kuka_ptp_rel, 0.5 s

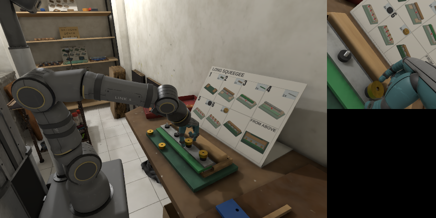R joints -21 -15 -32 119 16 44 -42, 423 -34 925, -1 -1 -100, 94 35 -2, 28, tips 12 11 104, 13 67 105, 5 37 62. Torso joints 387. Base. Camera 204 -505 1280, 25 88 -40, 96 -29 -5

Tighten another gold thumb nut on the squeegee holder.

PTP_REL {A1 -3.85, A2 9.43, A3 -9.81, A4 -7.73, A5 12.64, A6 15.76, A7 -27.44}
GRIP(27.7)
